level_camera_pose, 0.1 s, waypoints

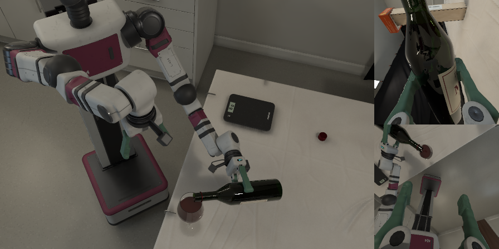R -100 756 470, 0 100 0, -88 0 -47, 100. L 197 1082 476, 18 0 -98, -18 98 -3, 74. Camera 1317, 1 82 57, 100 -1 0
R475689367500600500412500453100 L549771369518500402482598497074

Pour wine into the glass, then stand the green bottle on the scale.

L549770369518500402482598497060
